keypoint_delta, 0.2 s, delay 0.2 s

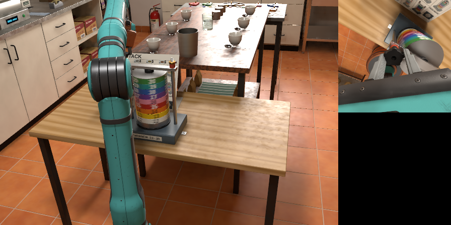R -222 502 1418, 0 100 0, 89 0 45, 41. Base. Camera 876, -3 49 87, 100 6 0

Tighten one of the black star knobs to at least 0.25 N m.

R500500500506501510493501491
